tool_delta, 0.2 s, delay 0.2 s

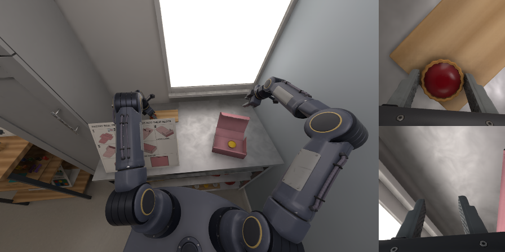R 356 530 611, -15 86 50, -36 42 -83, 44. L -278 710 654, 19 97 18, 71 0 -71, 60. Base. Head 12 52. Camera 740, 0 79 62, 100 0 0

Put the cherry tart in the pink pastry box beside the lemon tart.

R500500500 L500500500501501500496 B500500500
